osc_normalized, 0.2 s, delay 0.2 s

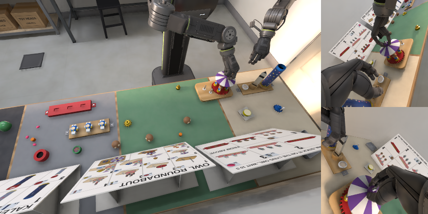R 545 53 128, 2 2 -100, 95 30 3, 13, tips 13 24 104, 20 49 106, 4 51 105, -8 36 47, -18 35 43. L 486 209 150, 0 0 -100, -86 51 -1, 26, tips 13 -20 105, 20 -58 105, 5 -59 105, -9 -34 55, -18 -34 49. Base. Camera 977 -424 726, -48 14 -87, 24 97 3

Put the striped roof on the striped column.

[0.000, 0.000, 0.000, 0.000, 0.000, 0.000, 0.62, -0.011, -0.127, 0.038, 0.015, 0.075, 0.026, -0.001, 0.052, 0.019, 0.000, 0.000, 0.000, 0.000, 0.000, 0.000, 0.000, 0.000, 0.000, 0.000, 0.000, 0.000, 0.34, 0.000, 0.000, 0.000, 0.000, 0.000, 0.000, 0.000, 0.000, 0.000, 0.000, 0.000, 0.000, 0.000, 0.000, 0.000, 0.000, 0.000, 0.000]
